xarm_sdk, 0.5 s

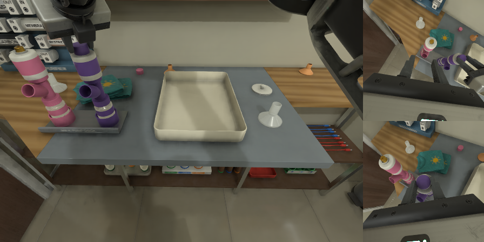R 575 102 257, 63 29 -72, 43 -90 1, 33. L 516 280 356, 57 2 -82, 2 -100 -1, 42. Base. Head -15 43. Camera 119 -21 394, 71 -19 -68, -26 -97 0
right.set_servo_cartesian([574.9, 102.3, 256.9, 179.5, -43.7, 25.8])
right.set_gripper_position(259)
left.set_servo_cartesian([515.8, 279.7, 356.4, -179.6, -35.0, 0.9])
left.set_gripper_position(322)
base.move(0.0, 0.0, 0.0)
head.move(-14.9, 43.1)

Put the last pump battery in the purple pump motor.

right.set_servo_cartesian([575.7, 102.2, 248.7, 179.5, -43.1, 25.7])
right.set_gripper_position(185)
left.set_servo_cartesian([516.4, 279.9, 355.9, -179.6, -34.9, 0.9])
base.move(-0.2, 0.0, 0.0)
